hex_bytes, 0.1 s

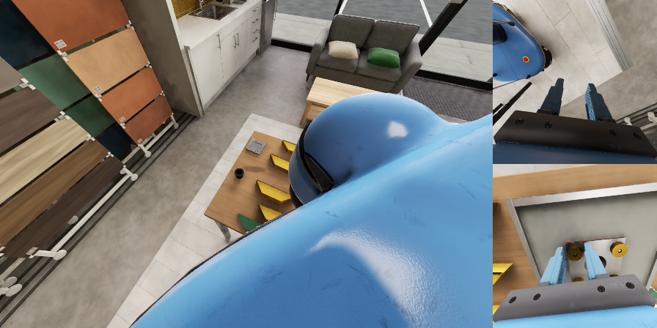R 534 772 471, 0 100 0, 94 0 -35, 34. L -440 823 -375, 0 100 0, -95 0 -33, 40. Base. Camera 854, 0 84 54, 100 0 0

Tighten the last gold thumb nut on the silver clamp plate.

8007FF80580080258BA2480080080080080080092B800800800
